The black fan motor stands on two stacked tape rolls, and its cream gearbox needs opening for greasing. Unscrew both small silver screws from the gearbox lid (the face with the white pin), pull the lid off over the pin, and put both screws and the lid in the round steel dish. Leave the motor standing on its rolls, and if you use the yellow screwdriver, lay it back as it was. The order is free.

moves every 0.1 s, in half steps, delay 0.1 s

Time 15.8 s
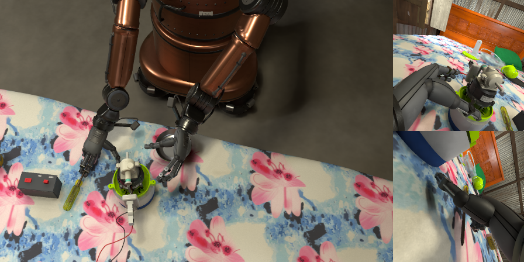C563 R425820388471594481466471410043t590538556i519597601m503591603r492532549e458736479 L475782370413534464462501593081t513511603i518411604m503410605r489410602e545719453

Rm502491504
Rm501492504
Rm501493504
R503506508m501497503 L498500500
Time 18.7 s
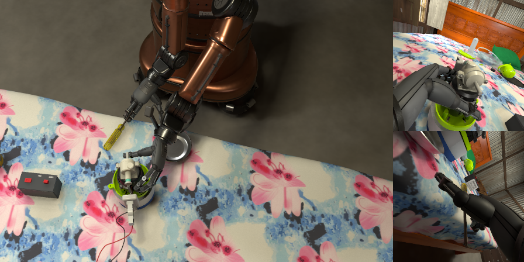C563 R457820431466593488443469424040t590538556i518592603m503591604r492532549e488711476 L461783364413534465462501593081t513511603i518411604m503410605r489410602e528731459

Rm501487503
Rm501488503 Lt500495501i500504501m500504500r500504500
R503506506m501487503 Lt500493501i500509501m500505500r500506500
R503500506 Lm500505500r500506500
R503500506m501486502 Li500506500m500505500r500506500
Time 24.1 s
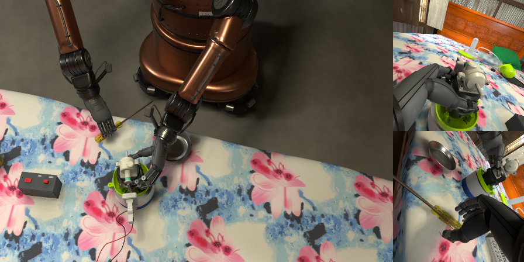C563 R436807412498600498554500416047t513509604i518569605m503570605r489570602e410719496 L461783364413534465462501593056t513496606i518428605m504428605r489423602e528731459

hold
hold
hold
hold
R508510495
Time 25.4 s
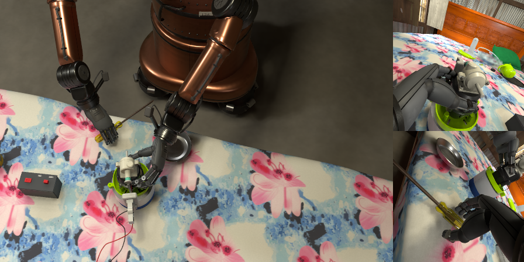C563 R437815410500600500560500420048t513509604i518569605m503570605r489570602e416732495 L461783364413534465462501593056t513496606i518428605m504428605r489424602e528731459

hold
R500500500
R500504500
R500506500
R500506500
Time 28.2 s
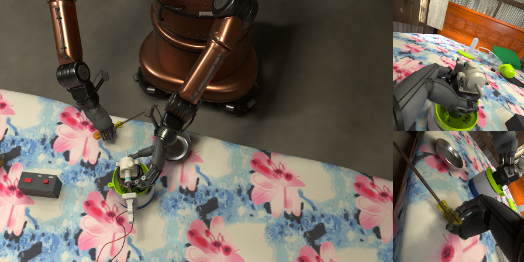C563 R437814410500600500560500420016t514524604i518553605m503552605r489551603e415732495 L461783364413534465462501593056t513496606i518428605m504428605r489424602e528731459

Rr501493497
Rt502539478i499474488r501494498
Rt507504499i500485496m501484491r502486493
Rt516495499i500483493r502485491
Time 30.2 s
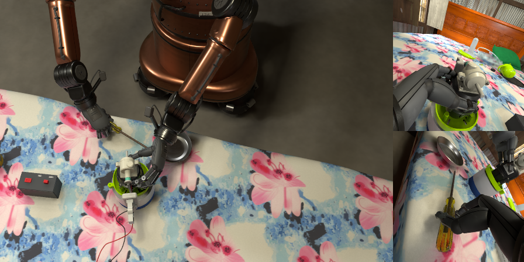C563 R435815411500600500560500420000t545522598i517536598m504533594r491532593e415732496 L461783364413534465462501593056t513496606i518428605m504428605r489424602e528731459

Rt506494498i500507504m499509507r498507505
Rt514483496i500514506m499515510r497514508
Rt518479493i499515506m499515508r498514507
Rt507483498i500513503m500514505r500513504
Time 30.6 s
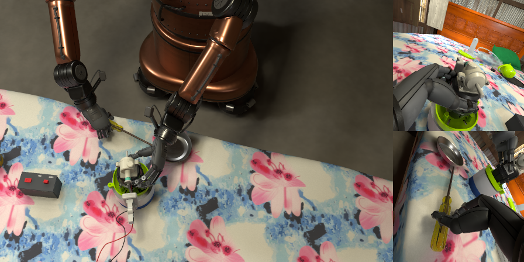C563 R435815411500600500560500420019t554513596i517544603m503544602r489541599e415732496 L461783364413534464462501593056t513496606i518429605m503428605r490424602e528731459

Rt495492502i500512501m500511502r501513502
Rt490498505i501510501
Rt492500504
Rt495500502
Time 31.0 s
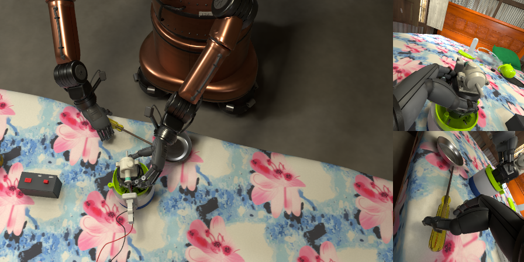C563 R435815411500600500560500420044t553501597i517559605m503556605r490555602e415732496 L461783364413534464462501593056t513496606i518429605m503428605r490424602e528731459

hold
hold
R500488500
R500474500
R500464500
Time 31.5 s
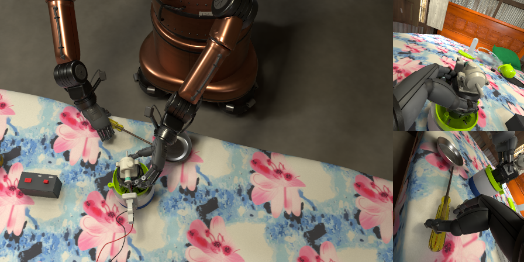C563 R435814411500600500560500420045t549501599i517560606m503557605r490557602e414732496 L461783364413534464462501593056t513496606i518429605m503428605r490424602e528731459

R502462500
R500474500
R500490500
hold
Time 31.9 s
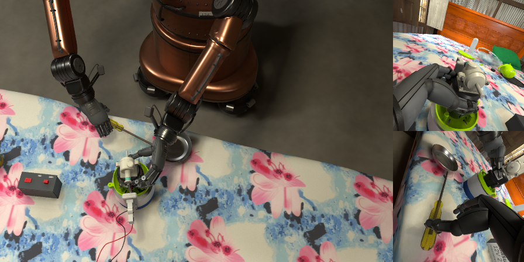C563 R435807410500600500560500420045t549501599i517560606m503557605r490557602e412726497 L461783364413534464462501593056t513496606i518429605m503428605r490424602e528731459

hold
R502500504500524500500t473505506i500510500m500513500r500512501
R507500507500546500500t468507506
R507498509498546500500r500512500
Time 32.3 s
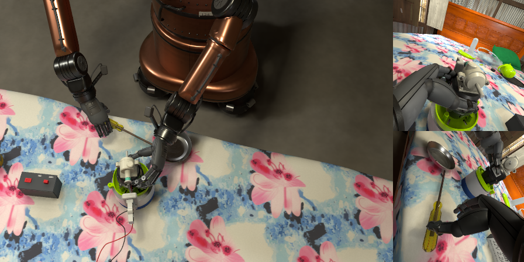C563 R435807411500600500549500413049t536503602i517565606m503563605r490562602e411723496 L461783364413534464462501593056t513496606i518429605m503428605r490424602e528731459

R507500507500536498500
R507502507500532498500t492502500
R507502509500536498500
R505498508500542500500e621438439
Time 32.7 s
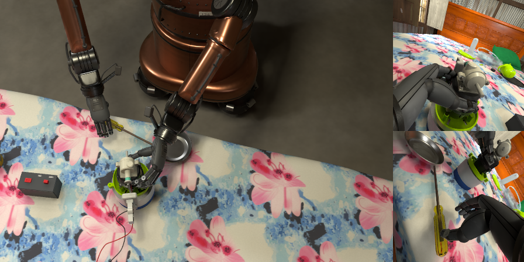C563 R437808413501600500523500403049t515508605i517570606m503570605r490570602e420705487 L461783364413534464462501593056t513496606i518429605m503428605r490424602e528731459

R501500508502548502500
R499502510502554502500
R503504514500556502500
R505506514500556502500
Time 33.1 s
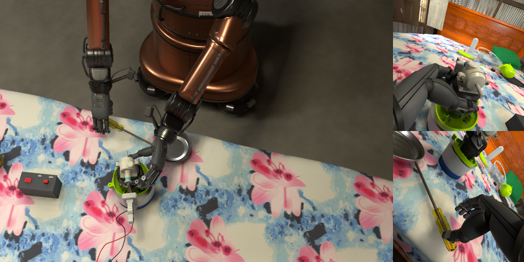C563 R437807415501600500485500401049t513508605i517570606m503570605r490571602e446695477 L461783364413534464462501593056t513496606i518429605m503428605r490424602e528731459

R503510514502550500500
R503520512502536500500
R503528508502522500500 Lt502458492m501512499
R502532504
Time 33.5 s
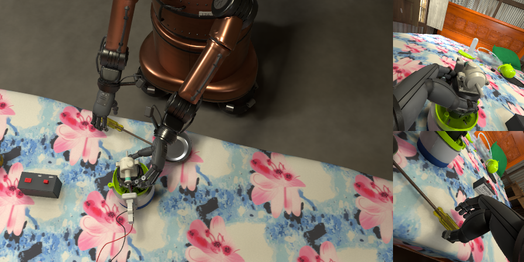C563 R437810417501600499454499411049t513508605i517570606m503570605r490571602e465697474 L461783364413534464462501593056t513496606i518429605m503428605r490424602e528731459

R502528502
R500516502500500502500
R500504500
hold
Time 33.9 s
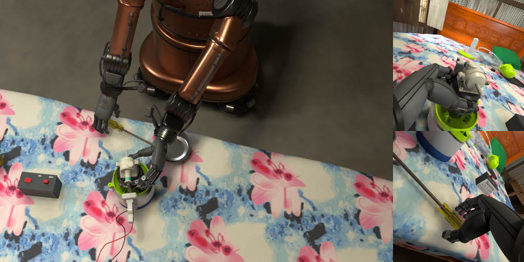C563 R437814417500600499452499412049t513508605i517570606m503570605r490571602e468703473 L461783364413534464462501593056t513496606i518429605m504428606r490424602e528731459

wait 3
R500500502
hold
hold
R500500502t500501500i500499500m500499500r500499500
R494502505t500505500i500496500m500495500r500495500
R490504505
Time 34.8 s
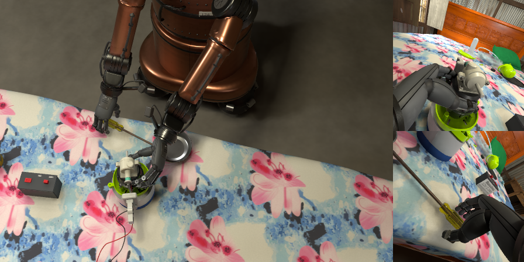C563 R437815417500600500452500412049t513508605i517570606m503570605r490570602e468703473 L461783364413534464462501593056t513496606i518429605m504428606r490424602e528731459

Rt500505500i500495500m500495500r500495500
R498502502t500504500i500495500m500495500r500495500
Rt500504500i500495500m500495500r500495500
Rt500504500i500494500m500495500r500495500
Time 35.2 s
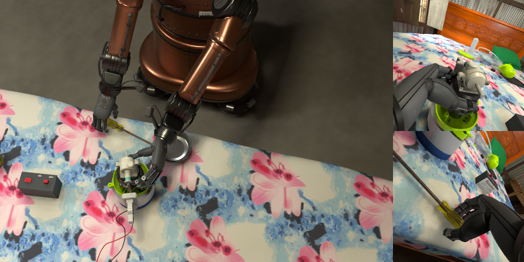C563 R436815418500600499452499412039t513513605i518566606m503564605r490565602e467703473 L461783364413534464462501593056t513496606i518429605m504428606r490424602e528731459

Rt500504500i500494500m500495500r500495500
Rt500505500i500494500m500495500r500495500
Rt500505500i500493500m500495500r500495500
Rt500505500i500493499m500495500r500495500
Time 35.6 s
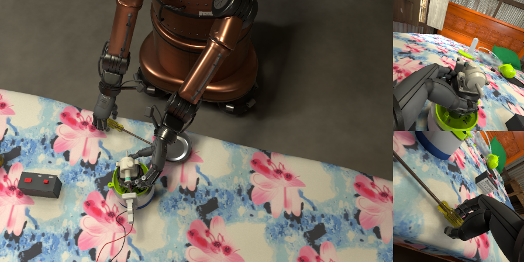C563 R436815418500600499452499412029t513517605i518560606m503558605r490558602e467703473 L461783364413534464462501593056t513496606i518429605m504428606r490424602e528731459

Rt500505500i500492499m500495500r500495500
Rt500501500i500493500m500495500r500495500
Ri500495500m500499500r500495500
Rt500510498i500496499m500498499r500496500
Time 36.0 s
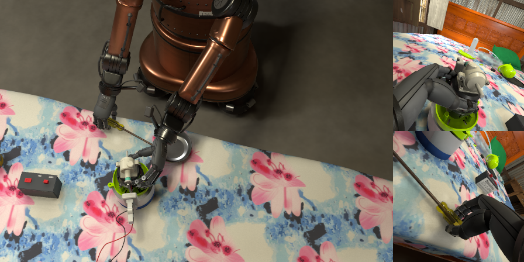C563 R436815418500600499452499412020t513520605i518553606m503553605r490552602e467703473 L461783364413534464462501593056t513496606i518429605m504428606r490424602e528731459

Rt502527490i499489495m500494497
Rt505541480i499481490m501489495r500494498
Rt505542477i499478489m501489494r501493497
Ri500476488m501487494r501492497
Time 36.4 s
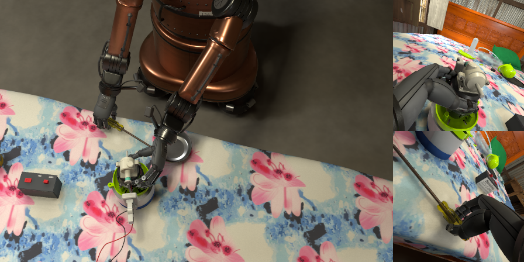C563 R436815418500600500452500412016t513523604i516552605m503552605r489550603e467703473 L461783364413534464462501593056t513496606i518429605m504428606r490424602e528731459

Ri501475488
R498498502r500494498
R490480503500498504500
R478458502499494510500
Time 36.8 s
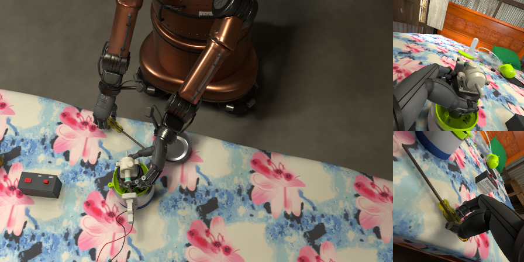C563 R436815418500600500452500412015t516524604i517553605m504551605r490548602e467703473 L461783364413534464462501593056t513496606i518429605m504428606r490424602e528731459

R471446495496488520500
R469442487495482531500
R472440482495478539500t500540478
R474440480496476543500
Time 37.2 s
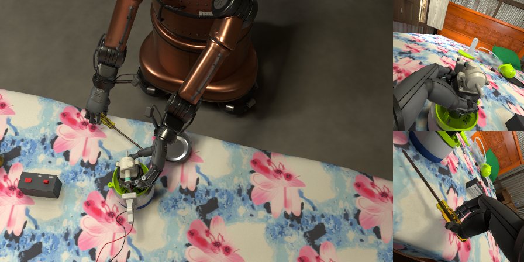C563 R430804417485599496461491408015t517524604i517552605m504551605r489548602e471697474 L461783364413534464462501593056t513496606i518429605m504428606r490424602e528731459

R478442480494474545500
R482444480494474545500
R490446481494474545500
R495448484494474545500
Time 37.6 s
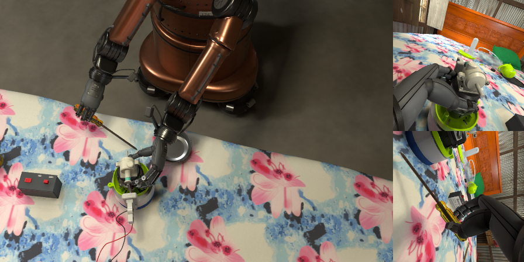C563 R424791412455588487485478404015t516524604i517552605m504551605r489548602e485699476 L461783364413534464462501593056t513496606i518429605m504428606r490424602e528731459

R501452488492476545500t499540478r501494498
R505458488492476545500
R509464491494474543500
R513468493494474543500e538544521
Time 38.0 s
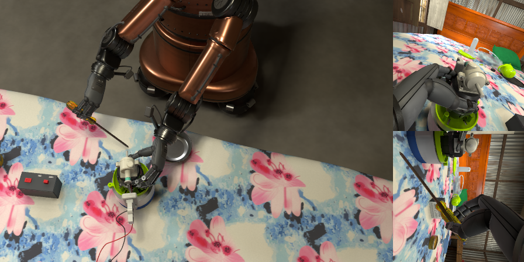C563 R423780408432568471512472405015t516524604i517552605m504551605r489548602e499708480 L461783364413534464462501593056t513496606i518429605m504428606r490424602e528731459

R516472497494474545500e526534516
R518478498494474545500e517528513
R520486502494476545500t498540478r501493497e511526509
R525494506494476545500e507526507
